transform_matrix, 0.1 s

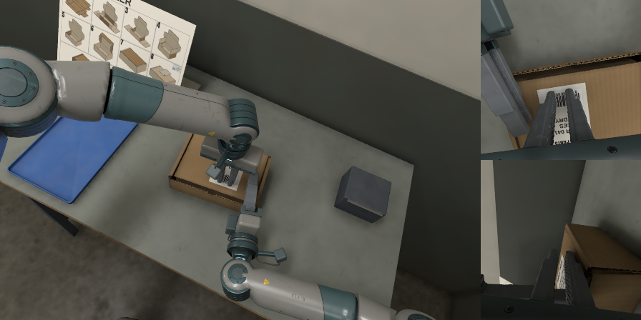R 640 -214 92, 99 4 -14, -14 -1 -99, 13. L 626 -147 85, 3 0 -100, 12 99 0, 17. Camera 266 -156 806, 51 -2 -86, 20 -97 14
right matrix: 0.042 -0.139 0.989 0.640 -0.999 -0.007 0.042 -0.214 0.001 -0.990 -0.139 0.092; gripper: 0.013
left matrix: -0.993 0.116 0.032 0.626 0.116 0.993 -0.004 -0.147 -0.033 0.000 -0.999 0.085; gripper: 0.017

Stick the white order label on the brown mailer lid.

right matrix: 0.043 -0.157 0.987 0.639 -0.999 -0.009 0.042 -0.214 0.002 -0.988 -0.157 0.087; gripper: 0.014
left matrix: -0.992 0.115 0.042 0.645 0.115 0.993 -0.007 -0.148 -0.042 -0.002 -0.999 0.082; gripper: 0.029
